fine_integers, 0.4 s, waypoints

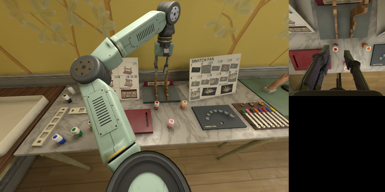R 724 -41 263, -1 0 -100, 9 -100 0, 34. Base. Camera 236 7 550, 70 6 -71, 9 -100 0
72369,-4081,26276,31378,1462,-171,3429,0,0,0

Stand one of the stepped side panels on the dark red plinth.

83098,-2533,23389,31316,2213,111,3430,-14,22,0
